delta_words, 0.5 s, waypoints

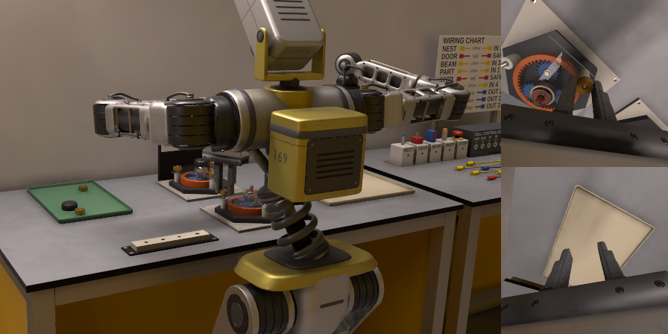R 274 387 1859, 0 100 0, -94 0 34, 40. L -46 489 1667, 0 100 1, -89 0 46, 24. Base. Camera 1409, 1 25 97, 100 -4 0

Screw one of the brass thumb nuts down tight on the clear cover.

R up 1 L left 1 near 1 cw 63 tipleft 1 close 24 B500500500
